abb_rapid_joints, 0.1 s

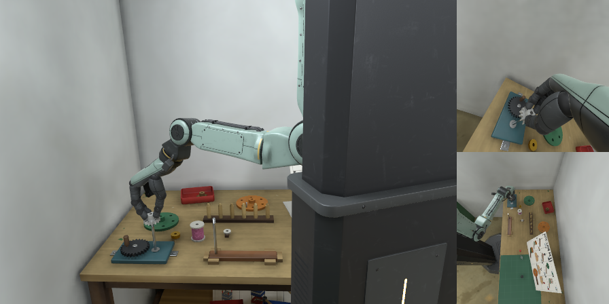R joints -42 -7 101 11 -59 -19, 378 337 897, 0 0 -100, 53 85 0, 11, tips 19 40 148, 31 70 150, 8 72 149, -13 51 67. Torso joints 835. Base. Camera -502 328 1321, 93 -24 -29, -26 -96 -5
MoveAbsJ [-42.0,-6.6,100.6,10.8,-58.6,-18.6], vmax, fine, tool0;
g_MoveTo 11.4;
Set_thumb [19.1,40.4,148.2];
Set_index [31.0,70.2,150.0];
Set_middle [8.2,71.6,149.4];
Set_ring [-13.4,51.2,67.0];
Set_torso [834.5];
Set_base [0.0,0.0,0.0];

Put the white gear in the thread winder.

MoveAbsJ [-42.0,-6.6,99.9,10.9,-57.9,-18.7], vmax, fine, tool0;
g_MoveTo 0.0;
Set_thumb [18.7,51.5,145.1];
Set_index [29.9,64.8,147.6];
Set_middle [7.8,66.4,147.5];
Set_ring [-13.3,50.8,67.7];
